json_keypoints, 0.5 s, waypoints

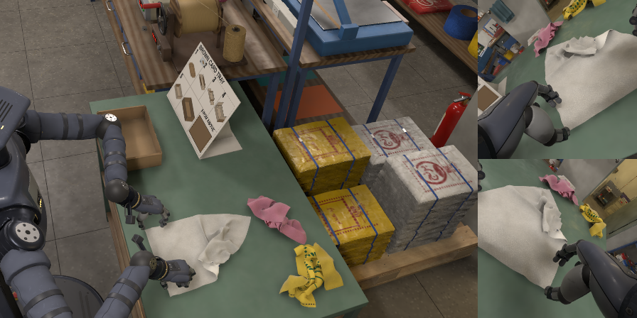R 467 -288 890, 0 0 -100, 99 12 0, 48, tips 15 15 125, 24 78 125, 6 78 125, -10 41 66, -22 39 59. L 454 -58 893, 0 0 -100, -100 1 0, 48, tips 15 -15 124, 24 -78 125, 7 -78 125, -10 -40 66, -22 -39 60. Base. Camera 226 -1037 2270, 33 62 -72, 93 -36 11
{"right": {"points": [467.1, -287.9, 1009.7, 433.2, -292.5, 889.7, 501.2, -284.3, 889.8], "thumb": [15.0, 14.8, 124.9], "index": [23.8, 78.3, 125.2], "middle": [6.0, 78.2, 125.4], "ring": [-9.8, 40.5, 65.7], "little": [-21.5, 39.4, 59.3]}, "left": {"points": [453.8, -57.8, 1012.8, 419.7, -57.9, 892.8, 487.9, -58.4, 892.8], "thumb": [15.0, -15.0, 124.2], "index": [23.5, -78.3, 125.1], "middle": [6.6, -78.0, 125.2], "ring": [-9.6, -40.5, 65.7], "little": [-21.6, -39.4, 59.5]}, "base": [0.0, 0.0, 0.000]}

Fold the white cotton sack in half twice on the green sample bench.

{"right": {"points": [473.7, -285.9, 975.2, 439.2, -290.3, 855.3, 507.6, -282.6, 855.1], "thumb": [15.4, 14.4, 124.3], "index": [24.3, 77.7, 125.8], "ring": [-9.8, 40.0, 66.0], "little": [-21.3, 39.4, 59.3]}, "left": {"points": [459.9, -58.4, 976.3, 426.3, -58.8, 856.2, 494.2, -58.8, 856.4], "thumb": [15.1, -15.0, 124.2], "middle": [6.5, -77.9, 125.1], "ring": [-9.6, -40.5, 65.4], "little": [-21.3, -39.1, 58.8]}, "base": [0.0, -0.1, 0.000]}
